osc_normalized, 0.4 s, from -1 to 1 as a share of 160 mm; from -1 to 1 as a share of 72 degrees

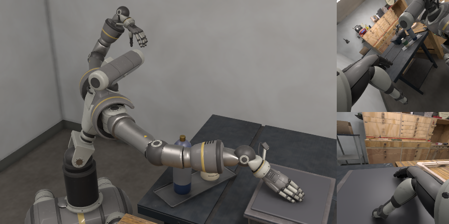R 671 -770 172, 63 7 -77, 23 -97 11, 81, tips 23 -17 99, 17 91 102, 5 96 101, -5 101 96, -23 95 80. L 440 366 378, 8 -20 -98, -36 91 -21, 81, tips 13 10 103, 18 -89 104, 3 -90 105, -11 -90 102, -24 -88 86. Camera -91 -1706 1049, 29 84 -45, 94 -33 -1

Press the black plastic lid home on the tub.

[-0.014, -0.002, 0.095, 0.000, 0.000, 0.000, -1.00, -0.002, -0.029, -0.009, 0.000, 0.011, -0.004, 0.001, 0.012, -0.005, 0.000, 0.000, 0.000, 0.000, 0.000, 0.000, 0.000, 0.000, 0.000, 0.000, 0.000, 0.000, -1.00, 0.000, 0.000, 0.000, 0.000, 0.000, 0.000, 0.000, 0.000, 0.000, 0.000, 0.000, 0.000, 0.000, 0.000, 0.000]
